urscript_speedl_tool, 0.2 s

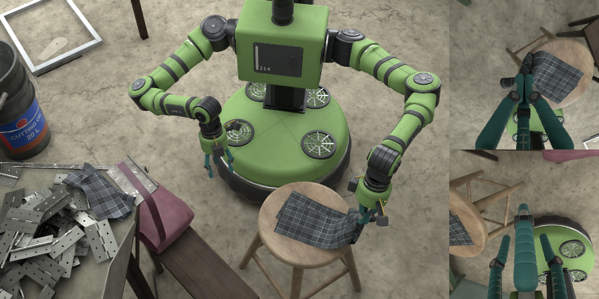R -108 1343 900, 7 97 -22, -97 12 22, 61. L 292 1274 669, -9 98 -17, -85 -17 -50, 4. Camera 1872, -6 81 58, 100 7 0

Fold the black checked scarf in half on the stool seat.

speedl(in_tool([0.107, -0.194, 0.034, 0.13, 0.23, 0.00]), a=5) # right
rq_move(118) # right
speedl(in_tool([0.000, 0.000, 0.000, 0.00, 0.00, 0.00]), a=5) # left
rq_move(255) # left
